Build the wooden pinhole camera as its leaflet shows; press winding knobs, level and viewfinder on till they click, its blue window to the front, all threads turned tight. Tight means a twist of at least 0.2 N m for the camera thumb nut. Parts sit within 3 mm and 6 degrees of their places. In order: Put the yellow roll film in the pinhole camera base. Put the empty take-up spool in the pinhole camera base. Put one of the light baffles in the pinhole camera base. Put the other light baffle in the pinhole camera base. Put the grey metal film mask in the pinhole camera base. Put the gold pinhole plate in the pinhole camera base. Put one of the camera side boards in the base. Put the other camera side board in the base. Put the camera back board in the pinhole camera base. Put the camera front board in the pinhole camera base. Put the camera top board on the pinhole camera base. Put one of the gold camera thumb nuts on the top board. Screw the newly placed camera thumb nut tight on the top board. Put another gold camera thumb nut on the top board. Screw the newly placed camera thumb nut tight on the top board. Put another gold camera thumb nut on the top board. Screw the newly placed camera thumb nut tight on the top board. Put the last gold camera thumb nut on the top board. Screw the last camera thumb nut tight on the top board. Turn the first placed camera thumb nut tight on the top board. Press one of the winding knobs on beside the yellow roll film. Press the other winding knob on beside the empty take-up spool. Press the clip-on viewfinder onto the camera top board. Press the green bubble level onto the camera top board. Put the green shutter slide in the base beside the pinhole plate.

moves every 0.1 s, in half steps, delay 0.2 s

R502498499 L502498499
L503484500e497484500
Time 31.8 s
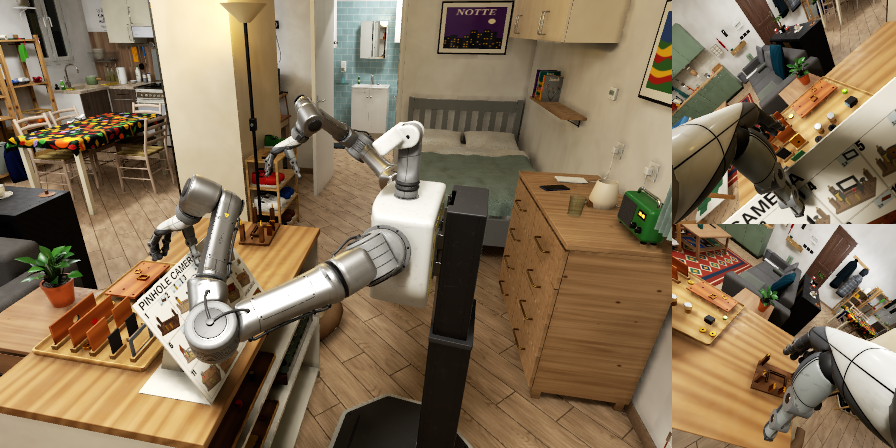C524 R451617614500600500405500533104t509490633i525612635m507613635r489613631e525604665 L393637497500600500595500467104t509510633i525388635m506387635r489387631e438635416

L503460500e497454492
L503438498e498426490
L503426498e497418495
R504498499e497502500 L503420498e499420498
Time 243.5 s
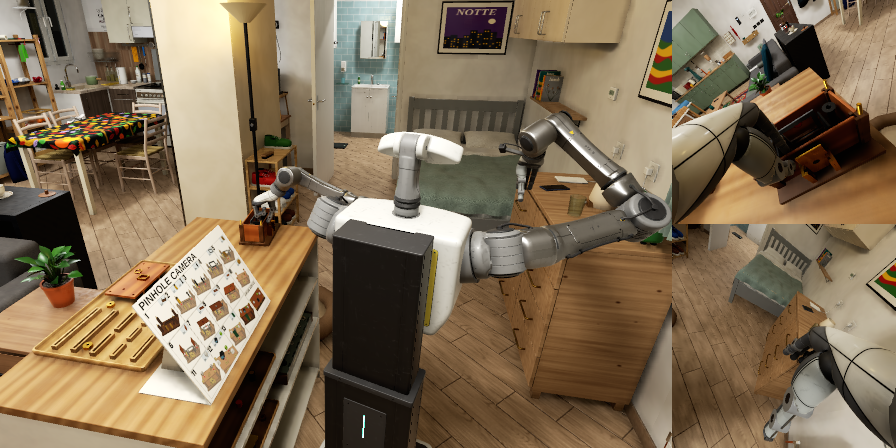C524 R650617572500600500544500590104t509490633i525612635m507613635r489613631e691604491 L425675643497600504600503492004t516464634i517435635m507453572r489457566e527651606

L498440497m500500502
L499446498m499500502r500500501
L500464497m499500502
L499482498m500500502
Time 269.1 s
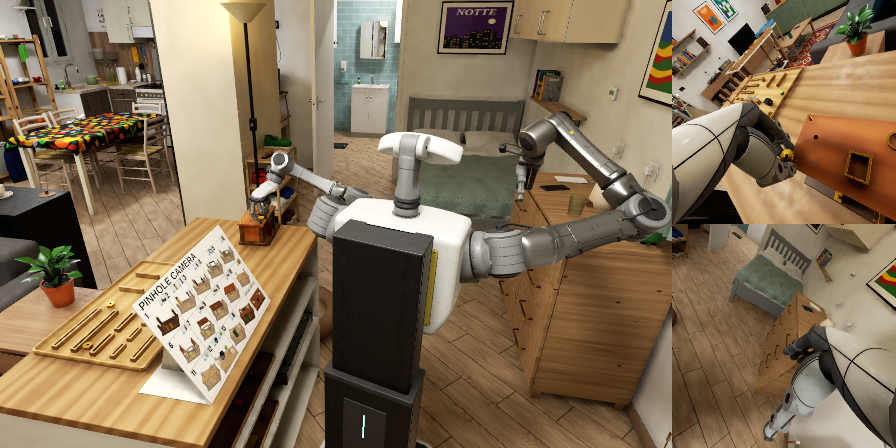C524 R650617572500600500544500590104t509490633i525612635m507613635r489613631e691604491 L424666629501600500573500569016t516467634i526436636m507434635r488454560e517643611

L500508497t500483495
L499510498t500483495
L499498498t500483495
Lt500483495i498509497
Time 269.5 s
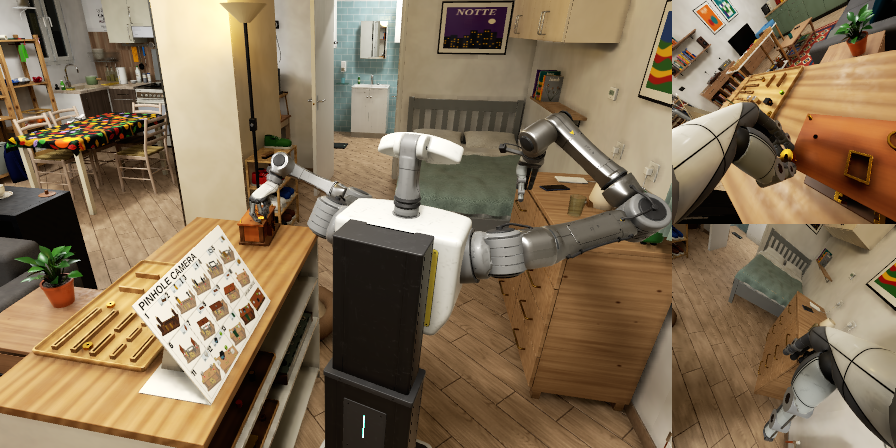C524 R650617571500600500544500590104t509490633i525612635m507613635r489613631e691604491 L424667629500600500573500569016t516467634i526436636m507434635r488454560e517644611

Lt500483495
Lt500483495
Lt500483495
Lt500483495
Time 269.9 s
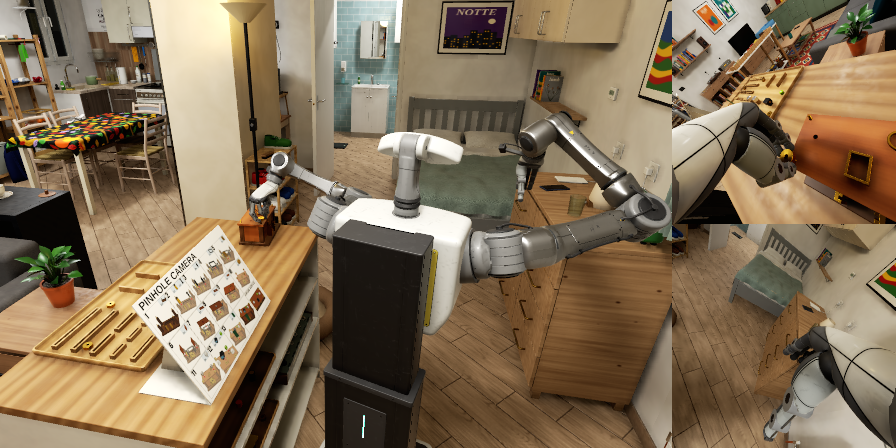C524 R650617572500600500544500590104t509490633i525612635m507613635r489613631e691605491 L424667629501600500573500569016t516467634i526436636m507434635r488454560e517644611

Lt500483495
L499502498t500483495
L496504498500500503500t500483495
Lt500483495
L498504497t500483495
L500502497t500483495
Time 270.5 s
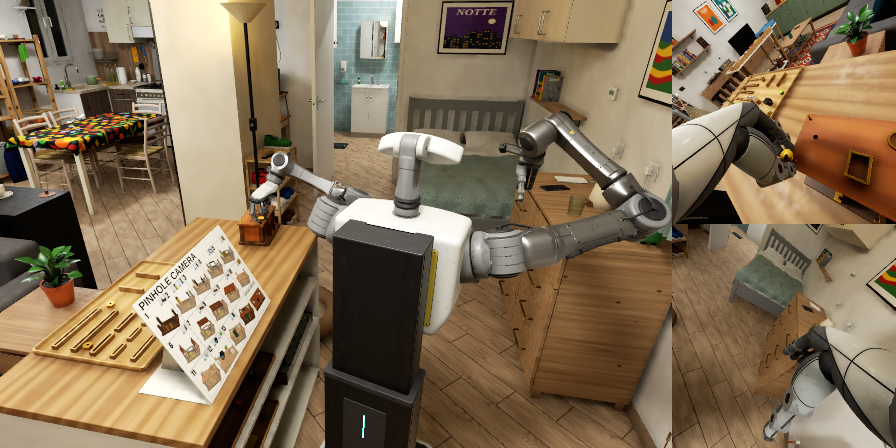C524 R650617571500600500544500590104t509490633i525612635m507613635r489613631e691604491 L424667629500600500573500569016t516467634i526436636m507434635r488454560e517644611

L503498498t500483495
Lt500483495
L503498500t500483495
Lt500483495
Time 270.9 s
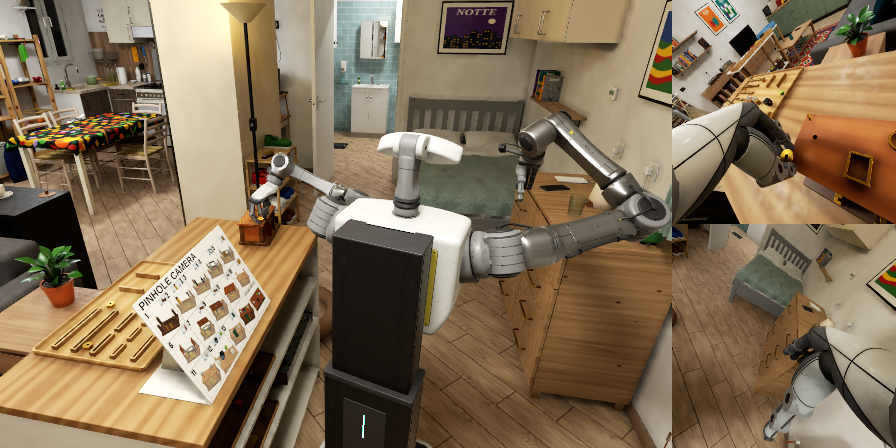C524 R650617572500600500544500590104t509490633i525612635m507613635r489613631e691604491 L424667629499600499572501569016t516467634i527436636m507434635r488454560e517645611

L500498500t500483495
L500498500t500483495
L498498501t500483495
L497498500t500483495
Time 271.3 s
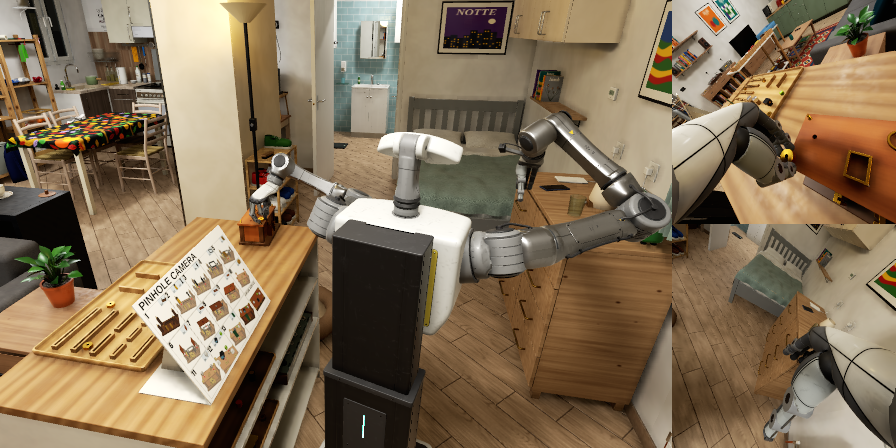C524 R650617571500600500544500590104t509490633i525612635m507613635r489613631e691604491 L424667629499600499572501569016t516467634i527436636m507434635r488454560e517645611

Lt500483495
L498498497t500483495
L499498496t500483495
Lt500483495
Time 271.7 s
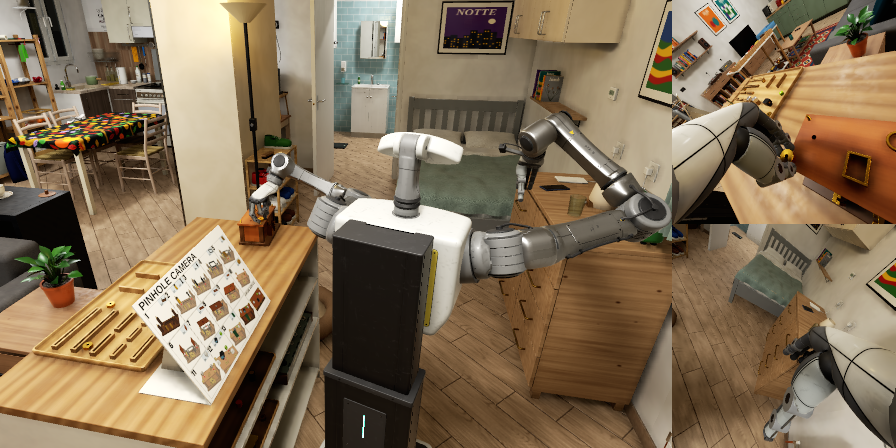C524 R650617571500600500544500590104t509490633i525612635m507613635r489613631e691604491 L424667629499600499573501569016t516467634i527436636m507434635r488454560e517645611

L501498494t500483495
Lt500483495
L502498499t500483495
Lt500483495
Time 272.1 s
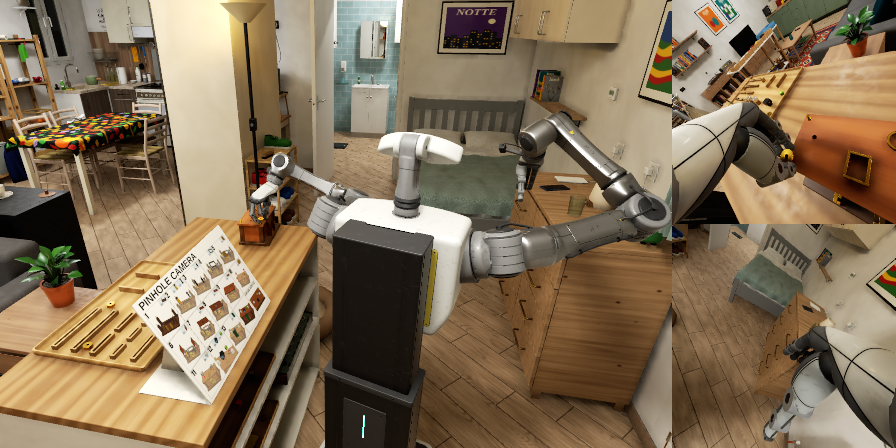C524 R650617572500600500544500590104t509490633i525612635m507613635r489613631e691604491 L424667629499600499573501569016t516467634i527436636m507434635r488454560e517645611

Lt500483495
Lt500483495
Lt500483495
Lt500483495
Lt500483495
L499500498t500483495
L499502498t500483495
